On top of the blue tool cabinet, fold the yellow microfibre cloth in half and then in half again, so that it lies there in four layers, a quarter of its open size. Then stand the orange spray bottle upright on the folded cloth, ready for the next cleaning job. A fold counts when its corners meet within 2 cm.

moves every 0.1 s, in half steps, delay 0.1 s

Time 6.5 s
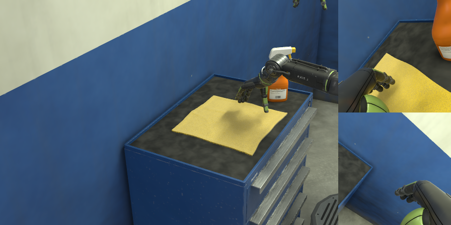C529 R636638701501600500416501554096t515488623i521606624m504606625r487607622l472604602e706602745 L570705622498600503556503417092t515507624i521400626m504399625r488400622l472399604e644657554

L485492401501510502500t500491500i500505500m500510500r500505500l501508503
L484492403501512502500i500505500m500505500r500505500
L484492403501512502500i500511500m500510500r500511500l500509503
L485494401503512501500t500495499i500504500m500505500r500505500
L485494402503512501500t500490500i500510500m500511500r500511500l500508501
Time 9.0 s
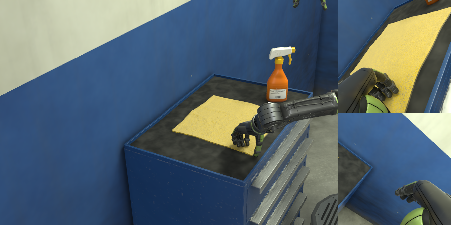C529 R636638701501600500416501554096t515488623i521606624m504606625r487607622l472604602e706602745 L558716570496600508538509408049t515485624i521422625m504422625r488421622l472419609e638664556

L503504501t500499500
hold
hold
hold
Lt501495500i500504500m500504500r500505500l500506500
hold
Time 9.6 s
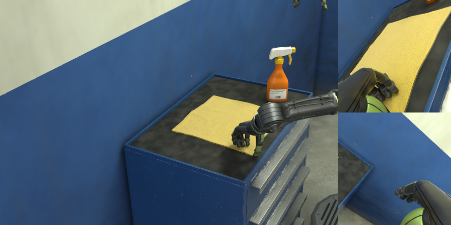C529 R636638701501600500416501554096t515488623i521606624m504606625r487607622l472604602e706602745 L558716570496600508538509408047t515484624i521423625m504422625r488422622l472420609e638664556

L502504504502500499500i500504500m500504500r500505500l500506500
Lt500495500i500504500m500504500r500505500l500506500
Li500504500m500504500r500505500l500506500
Lt501495500i500504500m500504500r500505500l500506500
L500504504t501494500i500504500m500504500r500505500l500505500
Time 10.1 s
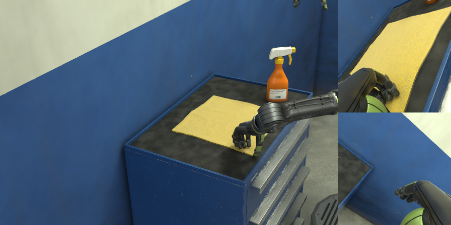C529 R636637701501600500416501554096t515488623i521606624m504606625r487607622l472604602e706602745 L558716570497600508538508408039t514483625i521429625m504429625r488430622l472430609e638664556

Li500504500m500504500r500505500l500505500
Lt501493499i500504500m500504500r500505500l500505500
Lt501492499i500504500m500504500r500505500l500505500
Li500504500m500504500r500505500l501505500
Li500504500m500504500r500505500l501505500
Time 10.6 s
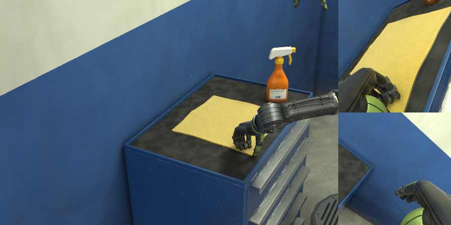C529 R636638701501600500416501554096t515488623i521606624m504606625r487607622l472604602e706602745 L558716570497600508538509408027t515478624i521436625m504435625r488438622l472439609e638664557

L502502504500500500500t500495500i500505500m500504500r500505500l500505500
Lt500495500i500505500m500504500r500505500l500504500
Lt500500501i500505500m500504500r500505500l500505500
Lt500501500i500505500m500504500r500505500l500505500
Li500506500m500504500r500505500l500505500
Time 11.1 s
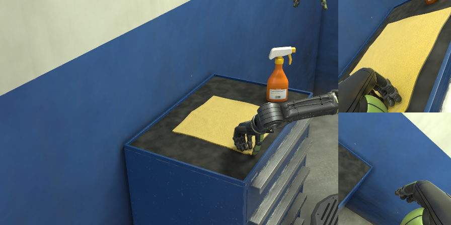C529 R636637701501600500416501554096t515488623i521606624m504606625r487607622l472604602e706602745 L558716570497600508538509408019t515475625i521441626m504440625r488445622l472445609e638664557

L501504502i500506500m500505500r500506500l500505500
Li500506499m500505500r500505500
Li500507499m500505500
Li500506499m500505500
Lm500505500
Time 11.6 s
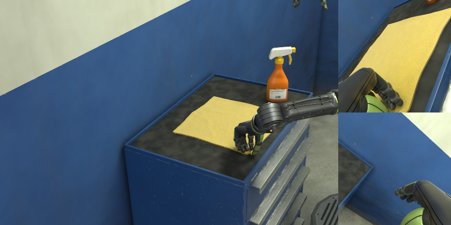C529 R636638701501600500416501554096t515488623i521606624m504606625r487607622l472604602e706602745 L558716570497600508538509408012t515476624i521450626m504447625r488453622l472451609e638664557

Li500503499m500505500
Lt500489499i500503499m500501500
Lt502474493i499510495m500504497
Lt504461485i498517491m501508495
Lt505462482i497520489m501509495
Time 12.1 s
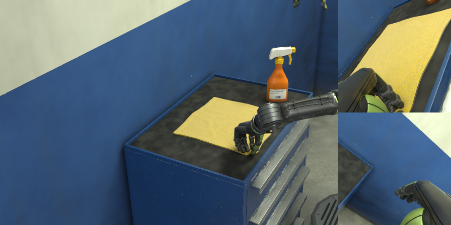C529 R636638701501600500416501554096t515488623i521606624m504606625r487607622l472604602e706602745 L558716570497600508538509408000t515468624i522453624m504453624r488453622l472451609e638664557

hold
L503502501
Lt505464482m499510495
hold
L503504501
Lt505464482
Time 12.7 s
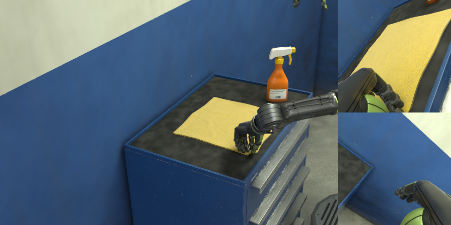C529 R636638701501600500416501554096t515488623i521606624m504606625r487607622l472604602e706602745 L558716570497600508538509408000t515466623i521452625m505453624r488453622l472451609e638664557

L503506501m501510495
hold
hold
Lt505463481
L501508502
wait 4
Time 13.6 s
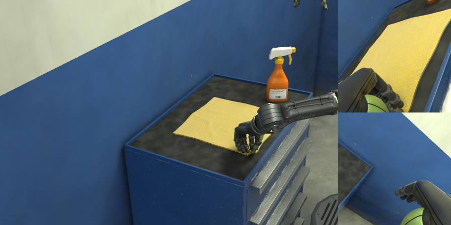C529 R636637701501600500416501554096t515488623i521606624m504606625r487607622l472604602e706602745 L558717570496600508538509408000t515466623i521452625m503455624r488453622l472451609e638664557

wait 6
L498490501500494500500
L492468502501488502500
L481438507503482505500
L476416514504476507500
L472418520504472507500
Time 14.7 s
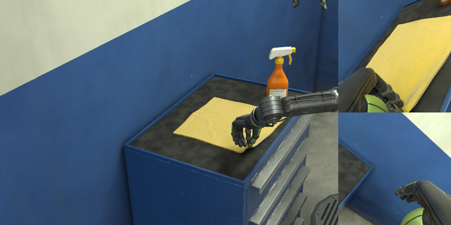C529 R636638701501600500416501554096t515488623i521606624m504606625r487607622l472604602e706602745 L555708571494599509547511412000t515465623i521452625m503455624r488453622l472451609e640663556

L466430526504468509500
L459440534505466511500
L453444536505466511500
L451452537504466509500t505464482
L449460536504464509500
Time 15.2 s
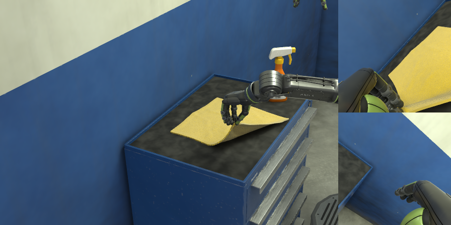C529 R636638701501600500416501554096t515488623i521606624m504606625r487607622l472604602e706602745 L543691579483598510570519431000t515465623i521451625m503455624r488453622l472451609e640661556

L450472534505464511500
L450480534505466511500
L451488533505466511500
L451494531505466511500
L450502529505466511500
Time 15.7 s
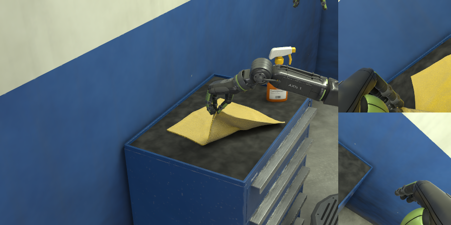C529 R636638701501600500416501554096t515488623i521606624m504606625r487607622l472604602e706602745 L529686587473596507586528458000t514464623i521451625m503454624r488453622l472451609e634666559

L450510529504464509500
L452516528504464509500
L455522527504466509500
L456524524504468509500
L460524522503468510500
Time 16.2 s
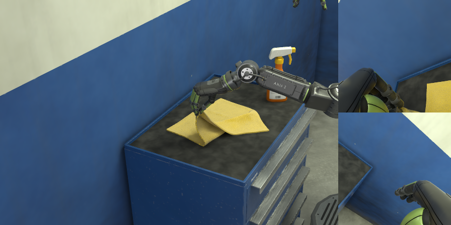C529 R636638701501600500416501554096t515488623i521606624m504606625r487607622l472604602e706602745 L515690594464593502593536489000t514464623i521451625m503454625r488453622l472451609e625674567

L469520518502474508500
L478514511503482505500
L491506504
hold
hold
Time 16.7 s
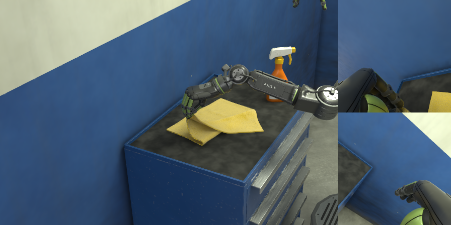C529 R636638701501600500416501554096t515488623i521606624m504606625r487607622l472604602e706602745 L507695597460592498592540505000t513463623i521451625m503454625r488453622l472451609e619679574

hold
hold
hold
hold
L490498512
L475500526
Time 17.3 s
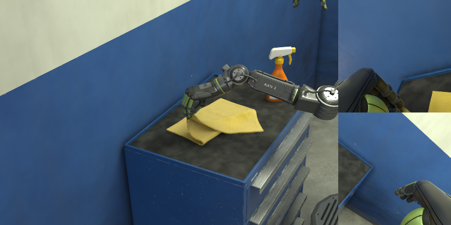C529 R636638701501600500416501554096t515488623i521606624m504606625r487607622l472604602e706602745 L508695597460592498591540505000t513463623i521451625m503454625r488453622l472451609e619679574

L459506540
L450510547499498503500
L452528548
L463544538497500504500
L477552525
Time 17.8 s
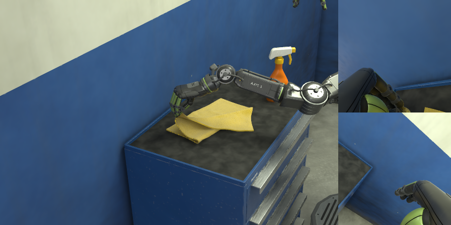C529 R636638701501600500416501554096t515488623i521606624m504606625r487607622l472604602e706602745 L496699607460592498591540506000t513463623i521451625m503454625r488453622l472451609e610682590

L487552515500500504500
L495544509
L500534504
L502518504
hold
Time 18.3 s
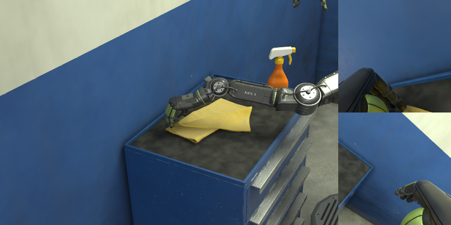C529 R636638701501600500416501554096t515488623i521606624m504606625r487607622l472604602e706602745 L492712611458591497590542505000t513463623i521451625m503454625r488453622l472451609e609687596

hold
hold
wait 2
L511478495
L519456489e506484472
L530432479
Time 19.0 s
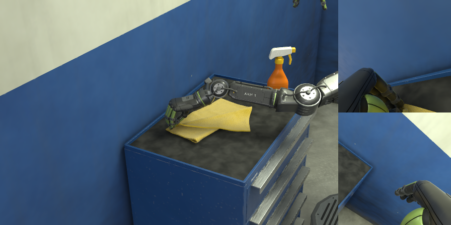C529 R636638701501600500416501554096t515488623i521606624m504606625r487607622l472604602e706602745 L492711611458591497590542505000t513463623i521451625m503454625r488453622l472451609e609687595

L537416471
L547412464
L553416458
L560422450
L566428448
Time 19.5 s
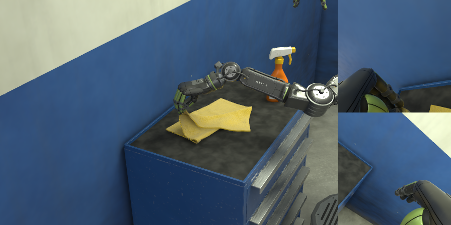C529 R636638701501600500416501554096t515488623i521606624m504606625r487607622l472604602e706602745 L502691602457590497590543505000t513463623i521451625m503454625r488453622l472451609e615680581

L570440443
L575456439
L573484440
L567510447
L544538467
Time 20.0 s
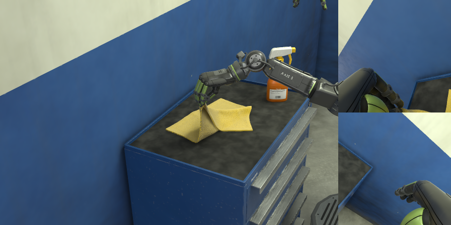C529 R636638701501600500416501554096t515488623i521606624m504606625r487607622l472604602e706602745 L520679587457590497590543505000t513463623i521451625m503454625r488453622l472451609e631670562

L515552490
L478548524
L450532549
L435522563
L432518567e423560571
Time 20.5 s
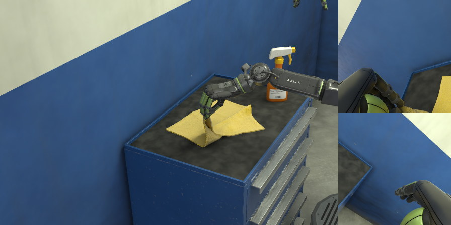C529 R636637701501600500416501554096t515488623i521606624m504606625r487607622l472604602e706602745 L520690587458590497590543505000t513463623i521451625m503454625r488453622l472451609e633669560

L433518568e428548580
L438520564e437534580
L450542552e452534570
L461554539e470528553
L474560528
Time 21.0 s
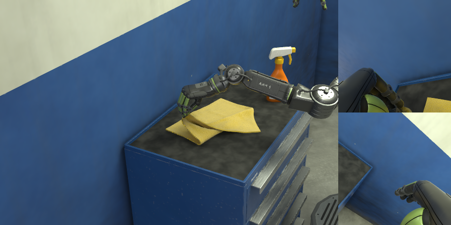C529 R636638701501600500416501554096t515488623i521606624m504606625r487607622l472604602e706602745 L503698604458591497591542505000t513463623i521451625m503454625r488453622l472451609e616681580

L483548520
L489542514
L493534512
L497520508
hold
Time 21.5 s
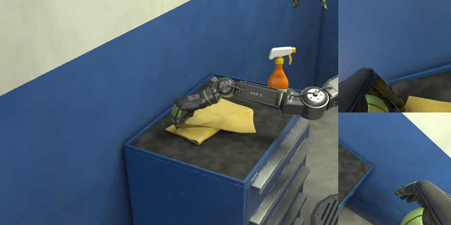C529 R636638701501600500416501554096t515488623i521606624m504606625r487607622l472604602e706602745 L497712609458591497591542505000t513463623i521451625m503454625r488453622l472451609e612687588

L504496498
hold
hold
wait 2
Lt506466483
Lt505475489i498514493m501503497r499496500l499496501
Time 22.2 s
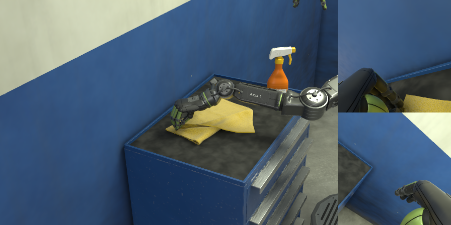C529 R636638701501600500416501554096t515488623i521606624m504606625r487607622l472604602e706602745 L497713610458591497590542505000t513463623i521451625m503454625r488453622l472451609e612687588

Lt503493498i500495500m500490500r499486501l499490501
Lt501507501i500485500m500484501r500484500l500483500
Lt501510502i498484500m501487500r501490500l500486500
Lt501513502i498486499m501488500r501493499l501493499
Lt500506501i499495500m501494500l501496499
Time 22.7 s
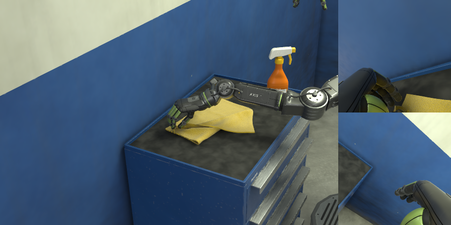C529 R636638701501600500416501554096t515488623i521606624m504606625r487607622l472604602e706602745 L497713610458591497590542505017t515469624i521436625m504438625r488438622l472435610e612687588

Lt500501500m500497500
Li501502501l500498500
Lm500501500
Li500501500
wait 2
L485496501501500502500
L467494501500500504500
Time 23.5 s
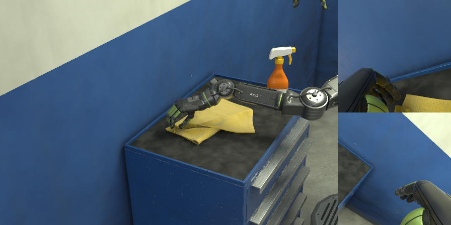C529 R636638701501600500416501554096t515488623i521606624m504606625r487607622l472604602e706602745 L497713610458591497590542505022t515472624i521435625m504435625r488434621l472432609e612687588

L456492501500500504500
L458482501500500504500
L487454502500500504500
L520430499499502503500t500502500i500498500m500498500r500498500l500499500
L552438492496510497500
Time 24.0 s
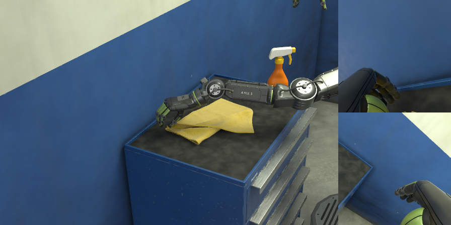C529 R635638701501600500416501554096t515488623i521606624m504606625r487607622l472604602e706602745 L488709610455589498589545505022t515472625i521435625m504435625r488434621l472432609e607683599

L573462491496522491500t500503500i500497500m500497500r500497500l500497500
L586484489496530487500
L593496490495534485500t500503500i500497500m500497500r500497500l500496500
L594500492495534485500
L594500492495534485500t500504500i500496500m500496500r500496500l500496500
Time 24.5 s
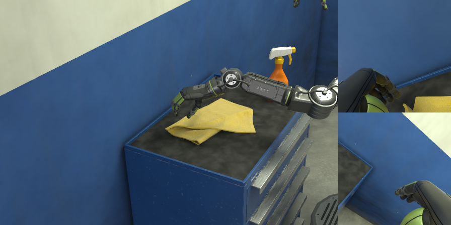C529 R636638701501600500416501554096t515488623i521606624m504606625r487607622l472604602e706602745 L506700607462592502591538485029t515475625i521431625m504431625r488431621l472429609e617681578

L596500491497534484500
L595500489497534484500t500504500i500496500m500496500r500496500l500497500
L595500489497534484500i500498500m500498500r500498500
L593500490495534485500t500503500i500497500m500497500r500497500l500497500
L595500489495534485500
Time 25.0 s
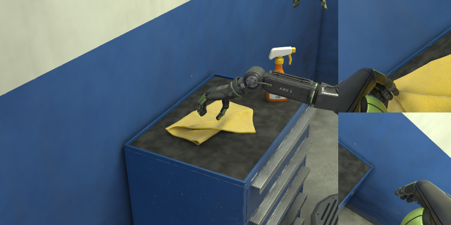C529 R636638701501600500416501554096t515488623i521606624m504606625r487607622l472604602e706602745 L534701604477597507585524453039t515480625i521426625m504426625r488425621l472424609e636666558

L593498490497534484500t500503500i500497500m500497500r500497500l500496500e551452473
L589500490497534484500t500503500e541470480
L582504491496532487500i500498500m500498500r500498500
L574512492497524488500
L564520493498516492500m500499500r500499500
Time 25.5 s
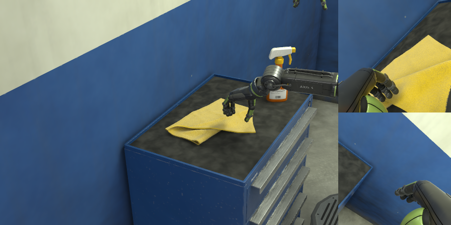C529 R636638701501600500416501554096t515488623i521606624m504606625r487607622l472604602e706602745 L557702601491599507570511429047t515484625i521423625m504422625r488422621l472420609e648655553

L547526495
L532528498
L516518501
hold
hold
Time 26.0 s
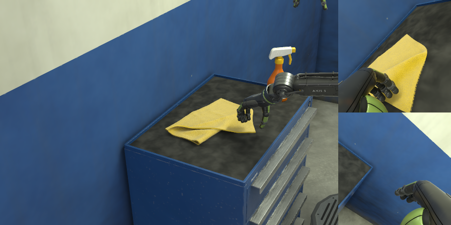C529 R636638701501600500416501554096t515488623i521606624m504606625r487607622l472604602e706602745 L566708600493600507566509426047t515484624i521422625m504422625r488421621l472420609e653652551

L503498501
L502500504
L493510512499496498500
L486522522499494498500
L489528519
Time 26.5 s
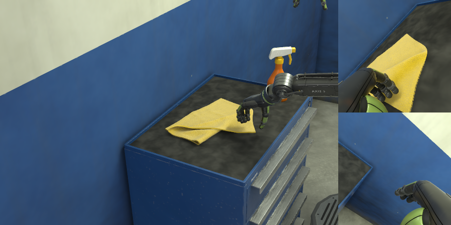C529 R636638701501600500416501554096t515488623i521606624m504606625r487607622l472604602e706602745 L565710601494600506567509426047t515484624i521422625m504422625r488421621l472420609e652653551

L497526508
L501516502
L504508503
L503504501
L503502501
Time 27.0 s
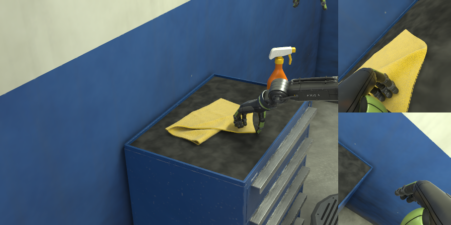C529 R636638701501600500416501554096t515488623i521606624m504606625r487607622l472604602e706602745 L564716604494600506568508428047t515484624i521422625m504422625r488421621l472420609e649655552

L501502502
L501504502t500501500
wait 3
Lt500495500i500505500m500505500r500505500l501506500
hold
Li500505500m500505500r500505500l500505500
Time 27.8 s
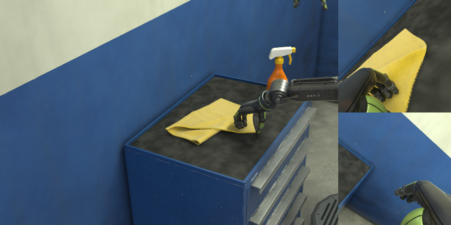C529 R636638701501600500416501554096t515488623i521606624m504606625r487607622l472604602e706602745 L564716603495600506568508428045t515484624i521425625m504424625r488424621l472423609e649655552

Lt500495500i500505500m500505500r500505500l500505500
Lt500495500i500505500m500505500r500505500l500505500
Li500505500m500505500r500505500l500505500
Lt500494500i500506500m500505500r500505500l500505500
L502506504t500494500i500506500m500505500r500505500l500505500
